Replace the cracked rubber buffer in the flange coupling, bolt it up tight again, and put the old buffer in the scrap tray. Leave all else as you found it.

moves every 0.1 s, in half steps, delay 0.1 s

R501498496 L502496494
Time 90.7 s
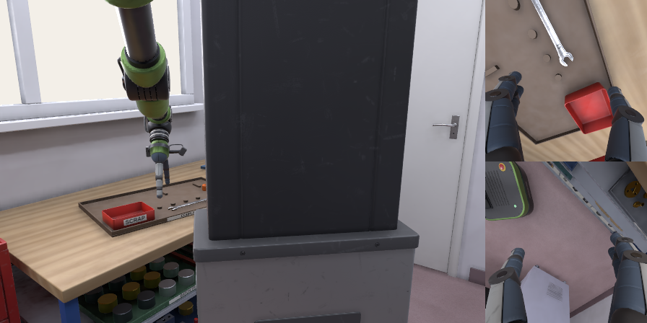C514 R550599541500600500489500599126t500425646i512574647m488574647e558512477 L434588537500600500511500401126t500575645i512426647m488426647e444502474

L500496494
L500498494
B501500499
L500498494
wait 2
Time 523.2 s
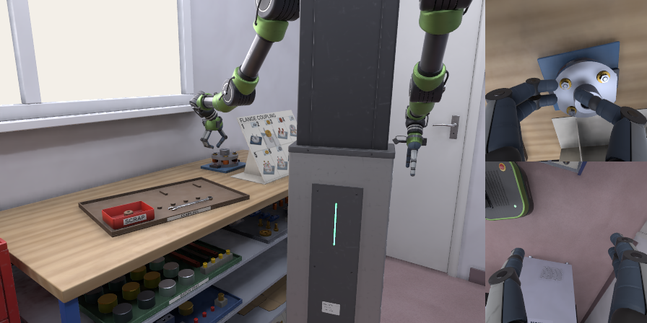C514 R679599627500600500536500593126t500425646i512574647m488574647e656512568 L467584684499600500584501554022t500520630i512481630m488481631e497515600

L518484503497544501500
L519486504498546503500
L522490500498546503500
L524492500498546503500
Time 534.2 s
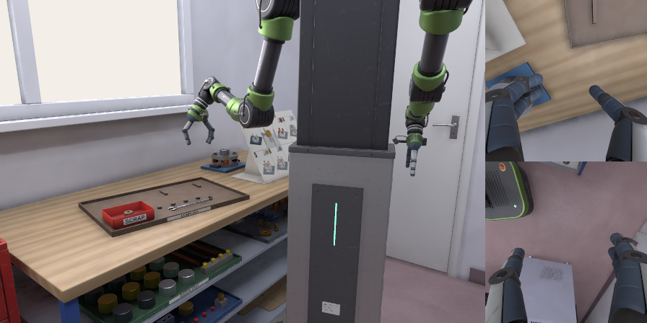C514 R679599628500600500536500593126t500425646i512574647m488574647e656512568 L453569641500600500408500460070t500544644i512457645m488457645e512533575

done
